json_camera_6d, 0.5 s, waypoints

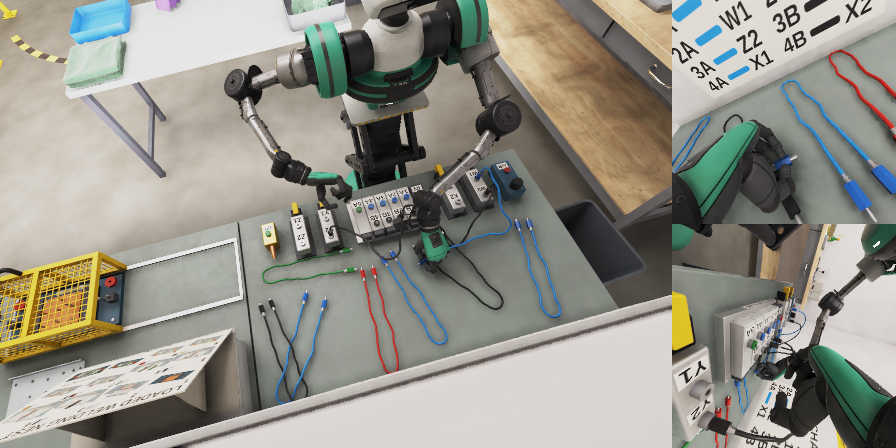R 20 -54 983, 48 88 2, 86 -48 15, 11, tips 18 29 106, 17 65 107, 7 43 74, -10 40 66, -21 39 59. L 274 123 1012, -6 52 85, -44 -78 45, 2, tips 18 -34 106, 18 -58 108, 7 -45 62, -10 -43 56, -22 -42 51. Base. Camera 992, -9 -45 -89
{"right": {"position": [0.020, -0.054, 0.983], "rotation": [-0.143, 0.053, 0.988, 0.865, -0.479, 0.151], "gripper": 0.011, "thumb": [0.018, 0.029, 0.106], "index": [0.017, 0.065, 0.107], "middle": [0.007, 0.043, 0.074], "ring": [-0.010, 0.040, 0.066], "little": [-0.021, 0.039, 0.059]}, "left": {"position": [0.274, 0.123, 1.012], "rotation": [-0.897, 0.344, -0.278, -0.437, -0.780, 0.447], "gripper": 0.002, "thumb": [0.018, -0.034, 0.106], "index": [0.018, -0.058, 0.108], "middle": [0.007, -0.045, 0.062], "ring": [-0.010, -0.043, 0.056], "little": [-0.022, -0.042, 0.051]}, "base": [0.000, 0.000, 0.000]}

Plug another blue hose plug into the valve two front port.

{"right": {"position": [0.020, -0.054, 0.983], "rotation": [-0.143, 0.053, 0.988, 0.865, -0.479, 0.151], "gripper": 0.011, "thumb": [0.018, 0.028, 0.106], "index": [0.017, 0.065, 0.107], "middle": [0.006, 0.043, 0.074], "ring": [-0.010, 0.040, 0.065], "little": [-0.020, 0.039, 0.059]}, "left": {"position": [0.286, 0.126, 1.007], "rotation": [-0.897, 0.343, -0.278, -0.437, -0.781, 0.447], "gripper": 0.000, "thumb": [0.020, -0.050, 0.097], "index": [0.022, -0.043, 0.099], "middle": [0.007, -0.045, 0.063], "ring": [-0.011, -0.042, 0.057], "little": [-0.021, -0.041, 0.052]}, "base": [0.000, 0.000, 0.000]}
